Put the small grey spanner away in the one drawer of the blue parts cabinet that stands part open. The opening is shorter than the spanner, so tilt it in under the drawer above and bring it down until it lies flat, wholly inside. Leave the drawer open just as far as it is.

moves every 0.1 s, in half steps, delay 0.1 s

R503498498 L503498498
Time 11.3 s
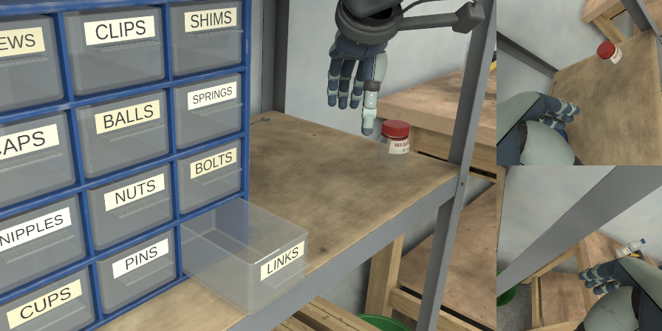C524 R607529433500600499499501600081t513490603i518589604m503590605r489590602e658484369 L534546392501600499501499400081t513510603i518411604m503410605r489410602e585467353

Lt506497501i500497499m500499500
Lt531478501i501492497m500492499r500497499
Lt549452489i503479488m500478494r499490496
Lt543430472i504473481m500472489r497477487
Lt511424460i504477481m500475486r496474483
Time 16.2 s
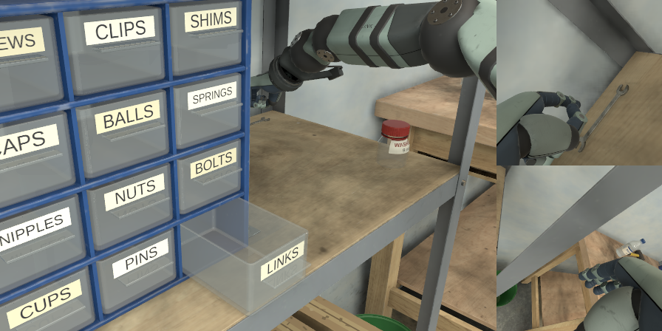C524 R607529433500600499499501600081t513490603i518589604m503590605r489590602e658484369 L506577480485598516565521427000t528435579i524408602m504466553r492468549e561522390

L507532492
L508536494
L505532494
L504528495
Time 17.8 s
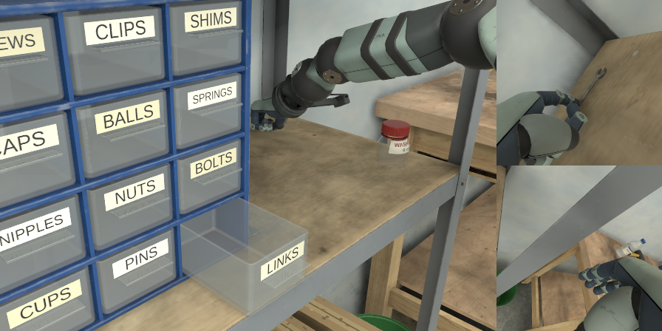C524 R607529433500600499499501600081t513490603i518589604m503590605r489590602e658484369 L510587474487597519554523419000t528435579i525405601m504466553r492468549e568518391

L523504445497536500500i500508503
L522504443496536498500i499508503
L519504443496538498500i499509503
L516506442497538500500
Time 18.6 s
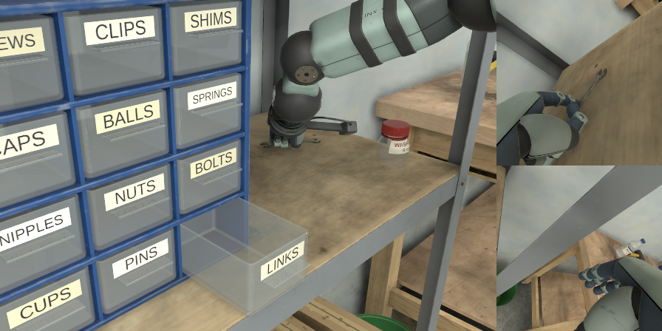C524 R607529433500600499499501600081t513490603i518589604m503590605r489590602e658484369 L518587452498597523505523403000t528435579i524406601m504466553r492468549e564509388

L506508442496534501500
L513506445496528501500i500510503
R503500498 L524506456497504500500i500511503e502480493
L535506466496480498500
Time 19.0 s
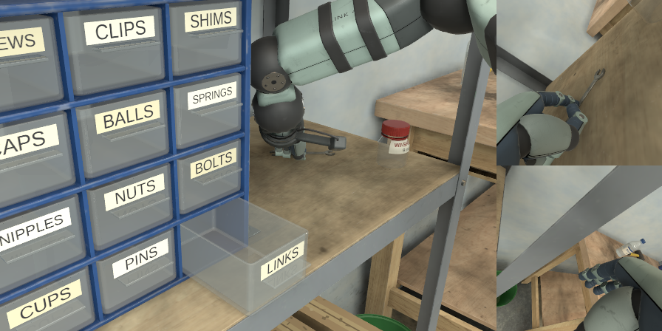C524 R607529433500600499499501600081t513490603i518589604m503590605r489590602e658484369 L520587440504597523482523404000t528435579i523406601m504466553r492468549e557509386

L539506475494468499500
L534506482494464502500i501510503
L529508488496464501500i501510503
L528508491496464501500
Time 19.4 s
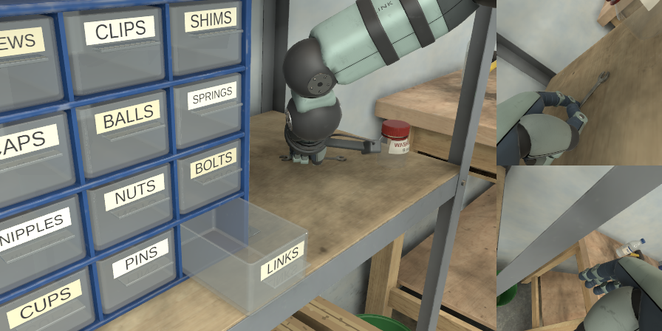C524 R607529433500600499499501600081t513490603i518589604m503590605r489590602e658484369 L526586436500597523502523403000t528435579i523408602m504466553r492468549e569502386

L528508491494462499500
L530508493494462499500e581492491
L532508493494462499500e568484483
L534508492494462499500i500509503e554480479
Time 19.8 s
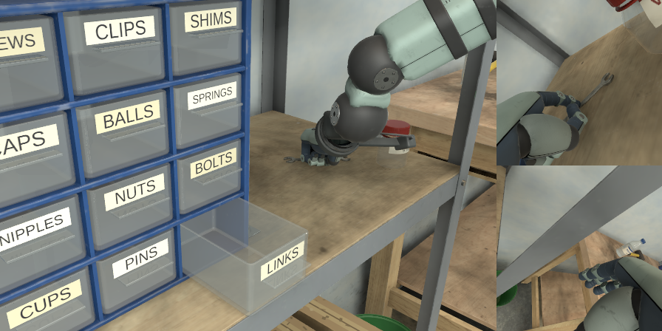C524 R607529433501600499499501600081t513490603i518589604m503590605r489590602e658484369 L531586435494597522530523407000t528435579i524408602m504466553r492468549e586498384

L537508489494462499500e549480478
L538508484497466500500e541482478
L539508468497482500500e517476479
L536508452494500499500e489466478
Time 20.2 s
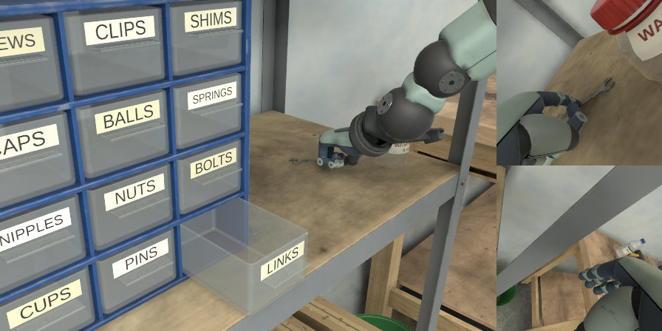C524 R607529433501600499499501600081t513490603i518589604m503590605r489590602e658484369 L538586433488597520554523419000t528435579i525407602m504466553r492468549e596493379

L528508444494518499500e450458480
L518508441494532499500i499511503e422460484
L510510444494538499500e408468487
L506510448496538498500i498511504
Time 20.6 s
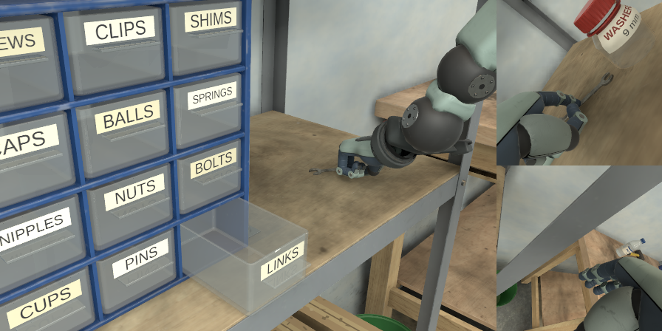C524 R607529433500600499499501600081t513490603i518589604m503590605r489590602e658484369 L543586423489597521544523413000t528435579i525407602m504466553r492468549e588484374

L504510446496538498500
L500508444494538499500i498513504
L498506441494538499500
L497508440494540499500i498515504e393510461
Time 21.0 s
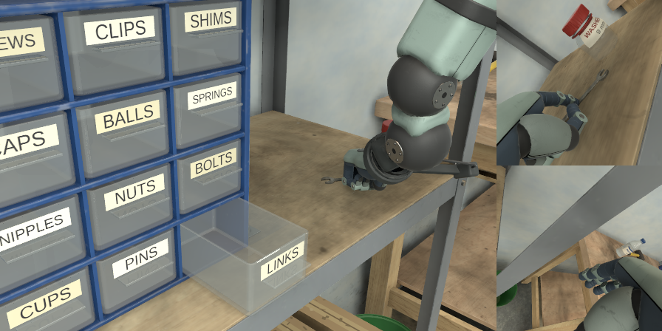C524 R607529433500600499499501600081t513490603i518589604m503590605r489590602e658484369 L544587413495597523519523405000t528435579i525405601m504466553r492468549e564480369

L493508438496540501500e409516463
L490508437496540501500i499515504
L485508441496540501500
L482508446496540501500
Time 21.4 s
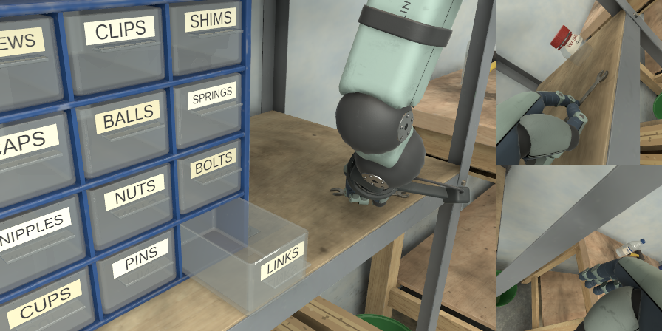C524 R607529433500600499499501600081t513490603i518589604m503590605r489590602e658484369 L543586401502597523491523403000t528435579i524407601m504466553r492468549e542482359

L476508453494538502500
L474508459494536502500i499514504
L477508467494532502500
L481510475494526502500
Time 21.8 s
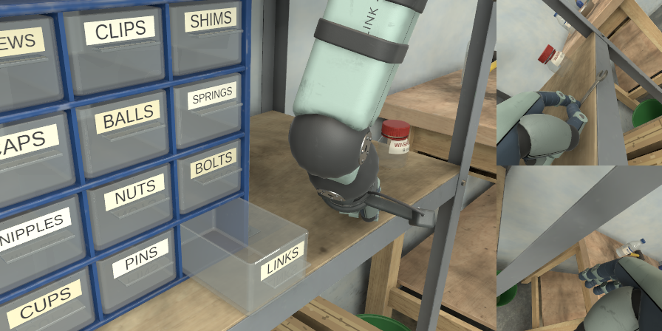C524 R607529433500600499499501600081t513490603i518589604m503590605r489590602e658484369 L538586392509597522464524410000t528435579i524408602m504466553r492468549e533484352

L487508482495516504500
hold
hold
hold
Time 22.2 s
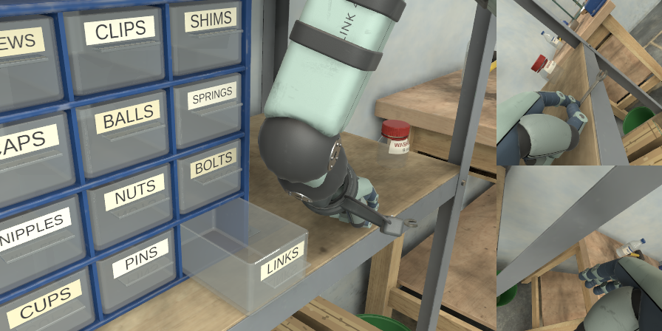C524 R607529433500600499499501600081t513490603i518589604m503590605r489590602e658484369 L536586389511597521453523415000t528435579i524407602m504466553r492468549e531485351

L501508492i500514504
L503506490
L504506489
L506506491
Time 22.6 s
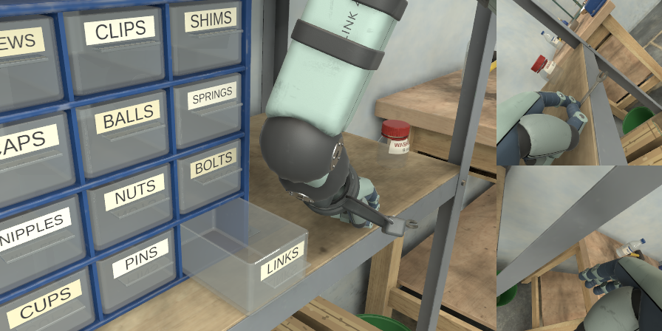C524 R607529433500600499499501600081t513490603i518589604m503590605r489590602e658484369 L536586389511597521453523415000t528435579i524409602m504466553r492468549e532484351

hold
L502508493i500512503
Li500511503
hold
L501506494i501510503
L506502498
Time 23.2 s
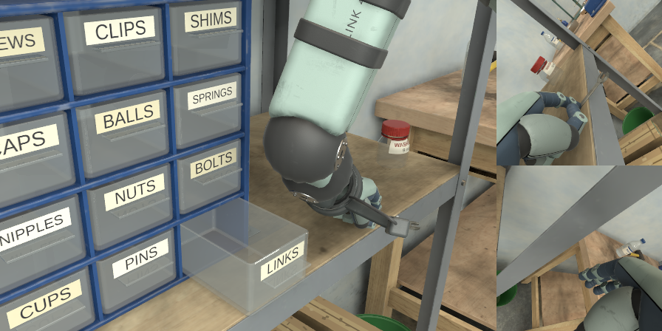C524 R607529433500600499499501600081t513490603i518589604m503590605r489590602e658484369 L537586388511597521454523415000t528435579i523409603m504466553r492468549e532484350

L510494503
L510482503i501510502
L508474501i501505501
L521470504496500508500i500500499
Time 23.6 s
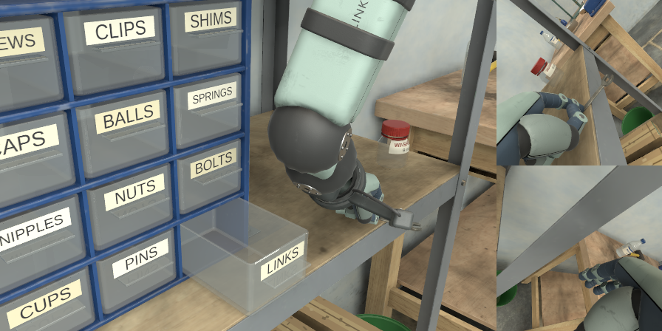C524 R607529433501600499499501600081t513490603i518589604m503590605r489590602e658484369 L538584389510598519453522414000t528435579i524417605m504466553r492468549e535482351

L536472508493500518500i500493498
L552480513492500526500i499491498
L562486518493500530500i500491498
L559492515492500529500
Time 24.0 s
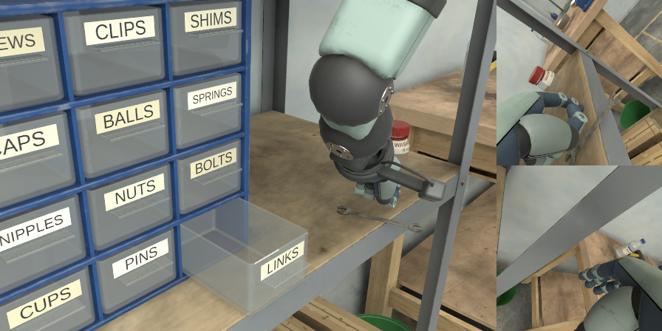C524 R607529433501600499499501600081t513490603i518589604m503590605r489590602e658484369 L544579391499599515451513414000t528435579i524413604m504466553r492468549e549474354

L548496511493500523500
L526498505497500512500i500499499
hold
hold
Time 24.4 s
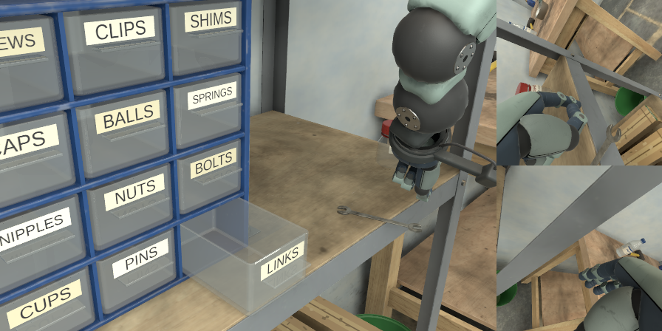C524 R607529433500600499499501600081t513490603i518589604m503590605r489590602e658484369 L554578394482598510450500413000t528435579i524408602m504466553r492468549e570470358

hold
hold
hold
L506498501
